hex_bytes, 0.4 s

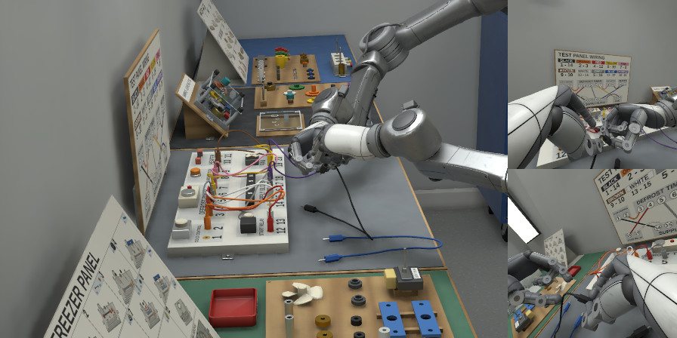R 109 621 1671, 28 44 -85, -95 -1 -32, 0, tips 17 37 123, 19 58 124, 7 49 67, -11 47 60. L 124 577 1628, -23 69 68, 93 36 -5, 11, tips 15 -31 134, 17 -71 135, 7 -47 80, -11 -43 71. Base. Camera 734, -2 34 94, 100 5 0

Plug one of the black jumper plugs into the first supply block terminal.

801801804800800800FF880080080080080080080080080080080080081480F85D8087787FDE4F8047F880E800800800800800800800800800800800800
